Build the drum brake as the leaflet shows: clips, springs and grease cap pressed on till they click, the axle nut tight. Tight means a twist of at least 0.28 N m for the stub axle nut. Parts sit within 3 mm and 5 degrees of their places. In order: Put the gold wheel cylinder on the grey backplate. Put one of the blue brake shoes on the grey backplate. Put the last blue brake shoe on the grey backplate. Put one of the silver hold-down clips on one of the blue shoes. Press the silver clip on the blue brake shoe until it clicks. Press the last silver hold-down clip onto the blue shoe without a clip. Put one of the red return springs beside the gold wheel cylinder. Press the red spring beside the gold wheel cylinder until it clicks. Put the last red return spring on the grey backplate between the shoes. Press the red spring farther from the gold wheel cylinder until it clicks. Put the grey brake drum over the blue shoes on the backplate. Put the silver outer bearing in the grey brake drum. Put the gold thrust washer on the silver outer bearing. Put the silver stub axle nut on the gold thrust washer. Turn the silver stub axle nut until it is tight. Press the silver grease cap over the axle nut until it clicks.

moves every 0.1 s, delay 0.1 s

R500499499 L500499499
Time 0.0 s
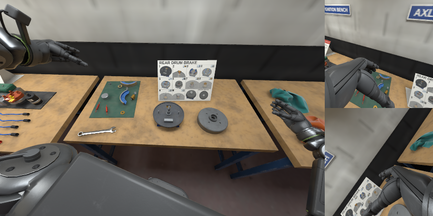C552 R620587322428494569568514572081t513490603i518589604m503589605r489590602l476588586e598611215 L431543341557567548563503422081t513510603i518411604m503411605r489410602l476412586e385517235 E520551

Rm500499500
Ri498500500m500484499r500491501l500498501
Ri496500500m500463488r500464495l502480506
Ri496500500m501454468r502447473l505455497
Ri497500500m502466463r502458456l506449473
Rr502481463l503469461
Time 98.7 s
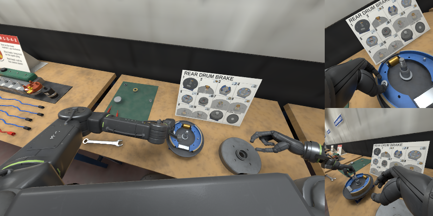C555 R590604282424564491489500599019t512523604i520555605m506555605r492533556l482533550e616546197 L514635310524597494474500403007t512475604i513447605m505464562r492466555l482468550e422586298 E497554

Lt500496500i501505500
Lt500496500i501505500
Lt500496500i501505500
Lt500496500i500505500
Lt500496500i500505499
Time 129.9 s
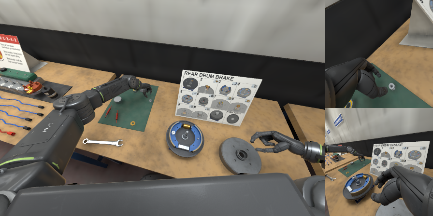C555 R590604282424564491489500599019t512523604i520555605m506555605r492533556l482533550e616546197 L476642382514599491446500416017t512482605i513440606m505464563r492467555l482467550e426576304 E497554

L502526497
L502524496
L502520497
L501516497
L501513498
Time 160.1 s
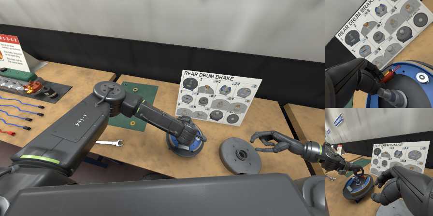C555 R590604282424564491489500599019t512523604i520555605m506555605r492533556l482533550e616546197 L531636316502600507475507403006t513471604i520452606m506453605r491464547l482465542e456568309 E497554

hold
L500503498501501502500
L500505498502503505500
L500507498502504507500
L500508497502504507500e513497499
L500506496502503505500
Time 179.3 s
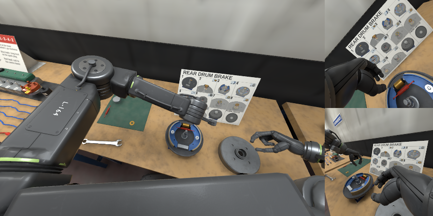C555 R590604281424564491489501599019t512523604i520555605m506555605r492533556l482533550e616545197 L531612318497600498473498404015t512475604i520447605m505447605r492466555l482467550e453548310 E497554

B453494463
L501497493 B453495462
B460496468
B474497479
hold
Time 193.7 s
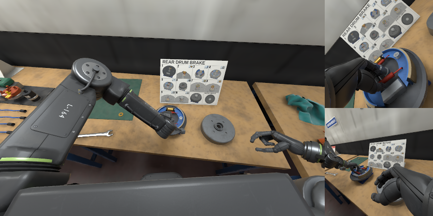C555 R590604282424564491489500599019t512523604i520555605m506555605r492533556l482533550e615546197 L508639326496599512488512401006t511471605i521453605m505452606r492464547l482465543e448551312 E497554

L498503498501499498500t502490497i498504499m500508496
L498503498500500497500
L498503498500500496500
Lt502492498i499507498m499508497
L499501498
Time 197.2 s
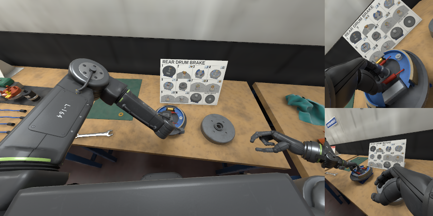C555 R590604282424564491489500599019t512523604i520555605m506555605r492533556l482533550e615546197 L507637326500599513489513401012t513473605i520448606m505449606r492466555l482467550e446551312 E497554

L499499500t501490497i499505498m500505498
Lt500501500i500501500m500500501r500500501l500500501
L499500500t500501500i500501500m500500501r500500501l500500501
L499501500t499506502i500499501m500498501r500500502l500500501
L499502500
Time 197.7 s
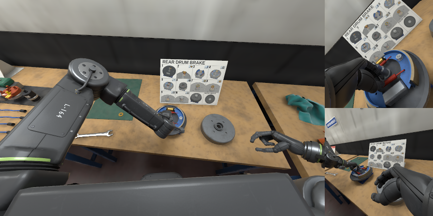C555 R590604282424564491489500599019t512523604i520555605m506555605r492533556l482533550e615546197 L507637327500599513489513401000t513465603i519453605m505453605r492466555l482467550e446551312 E497554

Le503499500
L500502499
L500502499
L499503499
hold
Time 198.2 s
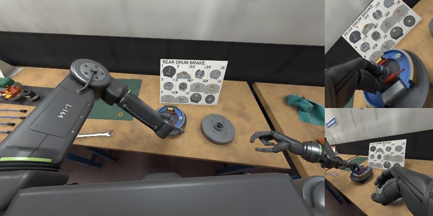C555 R590604282424564491489500599019t512523604i520555605m506555605r492533556l482533550e615546197 L507638327500599513489513401005t512469604i519452605m505452605r492466556l482467550e447551312 E497554

hold
hold
Lt501500500
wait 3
L499501499
hold
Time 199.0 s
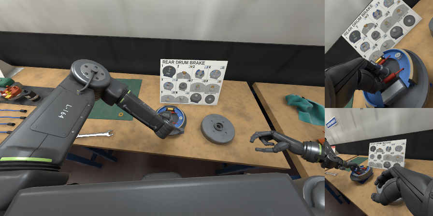C555 R590604282424564491489500599019t512523604i520555605m506555605r492533556l482533550e615546197 L507639327500599513489513401005t513470605i519452605m505452605r492466556l482467550e447552312 E497554

L499501498
hold
hold
L499500498
Li501500500m500501500
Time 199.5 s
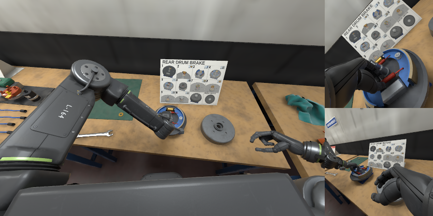C555 R590604282424564491489500599019t512523604i520555605m506555605r492533556l482533550e615546197 L507639327500599513489513401005t513470605i519452605m505451605r492466556l482467550e447552312 E497554

L499500498
Lt500499500
L499501497
hold
hold
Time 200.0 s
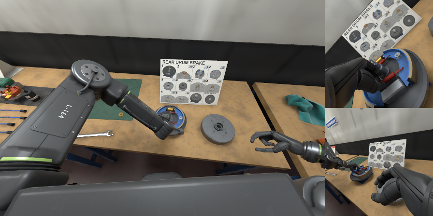C555 R590604282424564491489500599019t512523604i520555605m506555605r492533556l482533550e615546197 L507639326500599513489513401006t513469605i521452606m505451606r492466556l482467550e447552312 E497554

Li499501500
Lm500503499
hold
L499501498
Li500501499m500503499
hold
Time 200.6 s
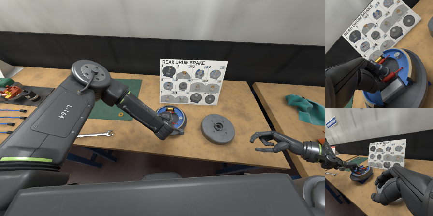C555 R590604282424564491489500599019t512523604i520555605m506555605r492533556l482533550e615546197 L507639326500599513489513401006t513469605i520451606m505451606r492466556l482467550e447552312 E497554

Lt499500500i500502499
Lm500503499
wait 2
Lt501496499r500500499
Lt501492497i499503499m499505498r500500498l500500499
Lr500500497l500500498
Lt501493498
Lr500500498l501500498
Lr500500498l501500498
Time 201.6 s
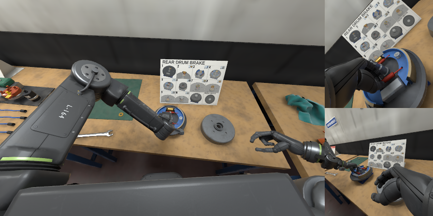C555 R590604282424564491489500599019t512523604i520555605m506555605r492533556l482533550e615546197 L507639326500599513489513401003t512467604i520452605m505451606r492466552l482467547e447552312 E497554

hold
hold
Lr500499499l500499499
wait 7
L499501498
hold
hold
L499501497
hold
hold
Lt500496499i500503499r499499499
L499500498
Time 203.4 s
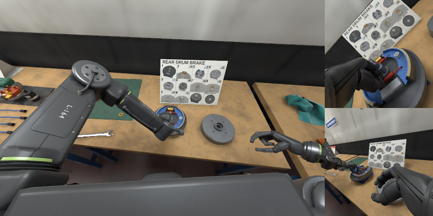C555 R590604282424564491489500599019t512523604i520555605m506555605r492533556l482533550e615546197 L507639325500599513489513401001t512466604i520453605m505452605r491465550l482466545e447552312 E497554

L499500497
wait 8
L499500499t500498500i499502500m500502499
L500498500t499500500i500501500m500501500
L500497500t500501500i500499500m500499500
L500495500t500502500i500498500m500498500
L499493501
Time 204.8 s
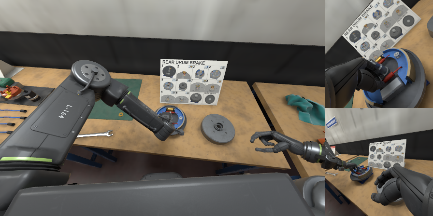C555 R590604282424564491489500599019t512523604i520555605m506555605r492533556l482533550e615546197 L507639325500599513489513401002t512467604i520452605m505452606r491465550l482466545e447552312 E497554

L499491501t500503500r500500501l500500501
L499490502
L499491503t501502500r500500503e501492501
L500493503t501502500r500500502l500500501e501492500
L500494502l500500501
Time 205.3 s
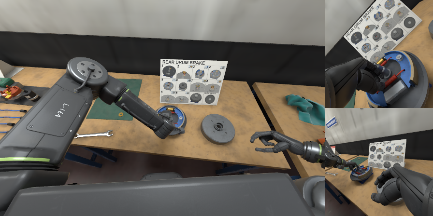C555 R590604282424564491489500599019t512523604i520555605m506555605r492533556l482533550e615546197 L507636326500599513489513401007t512470604i520451605m505450606r491465551l482466546e446550312 E497554

Lr500500502l500500501
Ll500500501
Ll500500501
Li500499500r500501501l500500501
Ll500500501
hold
Lr500501501
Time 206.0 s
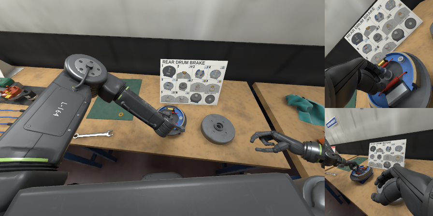C555 R590604282424564491489500599019t512523604i520555605m506555605r492533556l482533550e615546197 L507634327500599513489513401009t513471604i520450605m505450606r492466555l481466549e446548312 E497554

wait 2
L500502499t500496500i500505500m500505500l501501501
L500504498
L500505498i500505500m500506500
L499505498t500496501i500505500m500505500
L499505499
L499505499t500497500m500501499
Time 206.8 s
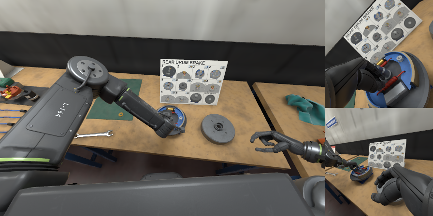C555 R590604282424564491489500599019t512523604i520555605m506555605r492533556l482533550e615546197 L508636327500599513489513401000t513467605i520455606m505457606r492467556l482467550e446550312 E497554

L499504499t500494498i499504499m500503499r500500499
L499503499t500492497i499504498m500504498
Lt501486494i498507497m500507496r500500498l500500498
Lt502484493i498508496m499507495r500500497
Lt502480490i497510495m499509494l501500498
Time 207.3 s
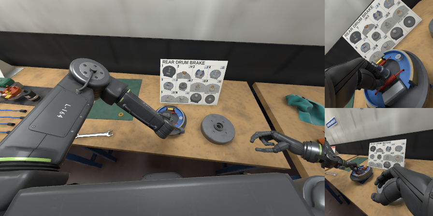C555 R590604282424564491489500599019t512523604i520555605m506555605r492533556l482533550e615546197 L508637327500599513489513401000t513464604i520458605m506459605r492467555l482467549e447551312 E497554

Lt502478489i496511495m498510494r500500498l501500498
Lr500500498
Lt503485492r500500498l500500498
Lm499504498r500500498l500500498
Lt502487493m500502499r500500498
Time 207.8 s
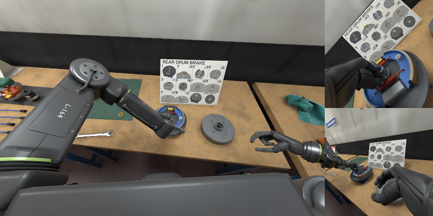C555 R590604282424564491489500599019t512523604i520555605m506555605r492533556l482533550e615546197 L508638327500599513489513401000t513456601i519459605m505466601r492467551l482467546e447551312 E497554

Lt502488494i498509496m500501500r500499498l500499498
Lt503486492i497510495m500502499
Lm500503499r500499499
L499500498r500499499l500499499
L499502497i501511495m500501500
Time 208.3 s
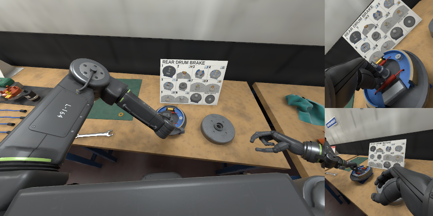C555 R590604282424564491489500599019t512523604i520555605m506555605r492533556l482533550e615546197 L508638327500599513489513401000t510456601i516460604m504467599r492466549l482466544e447551312 E497554

L499503497r500499499
L499503498
L499503499r499499499
L499504499
L499505499
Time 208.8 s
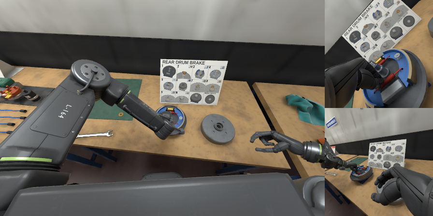C555 R590604282424564491489500599019t512523604i520555605m506555605r492533556l482533550e615546197 L508639326500599513489513401000t509456601i515460604m504468599r492465547l482465543e447552312 E497554

L500506499r500499500
L500506499
hold
Lt505490495i501509496m500501501
Lt504495499i502506498m500498503r500500501l500500501
Lt504501501i503504499m501496504r500501502l500501502
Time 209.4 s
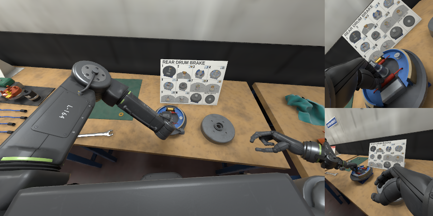C555 R590604282424564491489500599019t512523604i520555605m506555605r492533556l482533550e616546198 L508639327500599514489514402000t510456601i515460604m504468599r491464547l482465543e447553312 E497554

Li502503499r500501503l501501503
L501506498t502500500r500501503
hold
Ll500500501
hold
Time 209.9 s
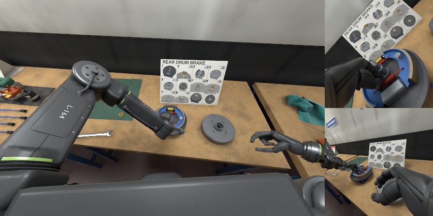C555 R590604282424564491489500599019t512523604i520555605m506555605r492533556l482533550e616546197 L508639327500599514490514401000t513457602i520460605m504468601r491465551l482466546e447553312 E497554

hold
L501500498
L501496498e503495500
L501492499r500501501
L499488499
L495485500t500503501i499501500m501492503l500501501
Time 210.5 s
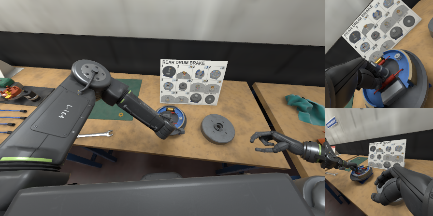C555 R590605282424564491489500599019t512523604i520555605m506555605r492533556l482533550e615546197 L508638326500599513489513401000t513457602i520460605m504468601r492466552l482466546e447552312 E497554

L491484501t500502501m501493503r500500501
L489485502t500501500i499502499
L490485503t501500500i499504498m501495503
L493489501t501499499
Lt501494498i498506498m500498502r500500498l501499499
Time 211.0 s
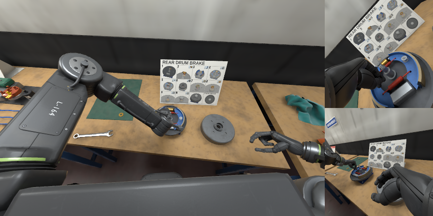C555 R590605282424564491489500599019t512523604i520555605m506555605r492533556l482533550e616546197 L505633327500599513489513401000t513457602i520459605m504467600r492466553l482467547e443547312 E497554

Lt501493497
Li497507497m500499501r500500498l501499498
Lt501499499i498504498m501496502r500499498l500500499
Lt501497499i498504498m500497502r500499499
Lt502492496i498507497m500499501
